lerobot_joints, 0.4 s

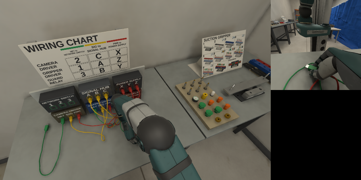R joints -81 59 72 100 -129, 161 420 16, 40 -44 -80, -73 -68 0, 4, tips 15 33 124, 16 60 126, 6 44 73. Torso joints 598. Base. Head 53 49. Camera -13 235 698, 40 52 -75, 79 -61 0
{"j1.pos": -81.2, "j2.pos": 58.7, "j3.pos": 71.8, "j4.pos": 99.7, "j5.pos": -129.3, "grip.pos": 4, "thumb_x.pos": 15.3, "thumb_y.pos": 32.9, "thumb_z.pos": 124.5, "index_x.pos": 15.8, "index_y.pos": 60.4, "index_z.pos": 125.6, "middle_x.pos": 6.2, "middle_y.pos": 43.6, "middle_z.pos": 72.5, "t1.pos": 598.3, "forward.pos": 0.0, "left.pos": 0.0, "turn_left.pos": 0.0, "pan.pos": 52.6, "tilt.pos": 48.7}

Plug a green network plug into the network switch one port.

{"j1.pos": -81.2, "j2.pos": 58.7, "j3.pos": 71.8, "j4.pos": 99.7, "j5.pos": -129.3, "grip.pos": 0, "thumb_x.pos": 16.1, "thumb_y.pos": 38.6, "thumb_z.pos": 122.6, "index_x.pos": 16.5, "index_y.pos": 54.8, "index_z.pos": 123.9, "middle_x.pos": 6.3, "middle_y.pos": 43.7, "middle_z.pos": 68.4, "t1.pos": 598.2, "forward.pos": 0.0, "left.pos": 0.0, "turn_left.pos": 0.0, "pan.pos": 52.6, "tilt.pos": 48.6}
